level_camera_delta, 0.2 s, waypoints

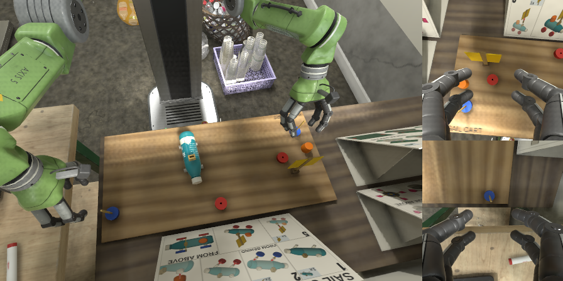R -279 495 75, 2 99 -10, 23 -11 -97, 55, tips 18 -36 147, 18 35 147, -18 35 147, -18 -35 147. L 291 530 286, 12 85 -51, -97 0 -23, 60, tips 18 38 147, 18 -38 147, -18 -38 147, -18 38 147. Base. Camera 740, 4 91 41, 100 -5 0

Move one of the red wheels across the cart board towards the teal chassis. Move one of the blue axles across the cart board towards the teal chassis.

R500525500500500500501t500501499i500500500m500500500r500500500 L500524500500500500501t500500500i500500500m500500500r500500500 B500500500
